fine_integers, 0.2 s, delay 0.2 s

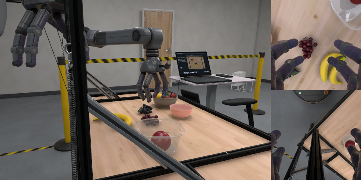R 451 31 348, 0 0 -100, 0 100 0, 151, tips 22 -87 176, 22 87 176, -22 87 176, -22 -87 176. L 538 484 151, 4 -4 -100, -33 -94 3, 78, tips 22 49 176, 22 -48 176, -22 -39 176, -22 38 175. Camera 858 -335 374, -44 87 -22, 90 44 -1
45137,3065,34829,6,-31411,3,15130,2211,-8739,17601,2211,8719,17607,-2211,8719,17607,-2211,-8719,17607,53844,48393,15085,30614,-5138,758,7817,2242,4892,17628,2211,-4845,17603,-2211,-3851,17569,-2211,3838,17533

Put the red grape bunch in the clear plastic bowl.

45161,3078,34826,9,-31414,5,15130,2211,-8739,17601,2211,8718,17607,-2211,8718,17607,-2211,-8718,17607,51669,52277,12278,31248,-2867,32,7797,2241,4890,17634,2211,-4800,17562,-2211,-3840,17576,-2211,3804,17541
